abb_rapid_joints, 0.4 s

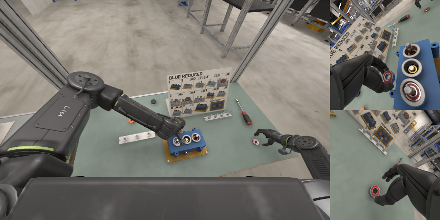R joints -28 51 25 78 87 -49 -52, 344 -566 912, 0 0 -100, 98 21 0, 48, tips 12 8 104, 20 69 106, 5 70 105, -8 33 56, -18 33 50. L joints 82 13 -119 117 26 -63 91, 369 -75 994, 1 1 -100, -79 62 0, 30, tips 12 -17 104, 20 -60 106, 5 -60 105, -8 -35 50, -18 -34 45. Torso joints 892. Base. Head 0 56. Camera 124 -3 1550, 56 0 -83, 0 -100 0
T_ROB_R: MoveAbsJ [-27.6,50.8,24.7,78.4,86.7,-48.8,-51.6], vmax, fine, tool0;
T_ROB_R: g_MoveTo 48.5;
T_ROB_R: Set_thumb [12.2,8.4,104.4];
T_ROB_R: Set_index [19.8,69.5,105.7];
T_ROB_R: Set_middle [5.1,69.6,104.9];
T_ROB_R: Set_ring [-8.0,33.4,55.5];
T_ROB_R: Set_little [-18.2,33.1,49.9];
T_ROB_L: MoveAbsJ [81.5,12.6,-118.8,117.3,26.2,-62.7,91.1], vmax, fine, tool0;
T_ROB_L: g_MoveTo 30.1;
T_ROB_L: Set_thumb [12.4,-17.4,104.4];
T_ROB_L: Set_index [20.2,-60.2,105.5];
T_ROB_L: Set_middle [5.2,-59.9,104.8];
T_ROB_L: Set_ring [-8.4,-35.0,49.5];
T_ROB_L: Set_little [-17.9,-33.9,44.8];
Set_torso [891.6];
Set_base [0.0,0.0,0.0];
Set_head [0.0,55.9];

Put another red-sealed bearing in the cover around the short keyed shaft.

T_ROB_R: MoveAbsJ [-27.7,50.8,24.7,78.5,86.6,-48.7,-51.5], vmax, fine, tool0;
T_ROB_R: g_MoveTo 48.3;
T_ROB_R: Set_thumb [12.1,8.1,104.4];
T_ROB_R: Set_index [19.8,69.3,105.7];
T_ROB_R: Set_little [-18.0,33.1,49.4];
T_ROB_L: MoveAbsJ [79.4,5.9,-117.1,116.8,27.0,-62.5,86.2], vmax, fine, tool0;
T_ROB_L: g_MoveTo 15.1;
T_ROB_L: Set_thumb [12.2,-22.7,103.6];
T_ROB_L: Set_index [19.2,-57.0,104.4];
T_ROB_L: Set_middle [5.2,-58.9,104.8];
T_ROB_L: Set_ring [-8.6,-35.1,49.9];
T_ROB_L: Set_little [-17.4,-33.8,44.7];
Set_head [-0.1,55.9];
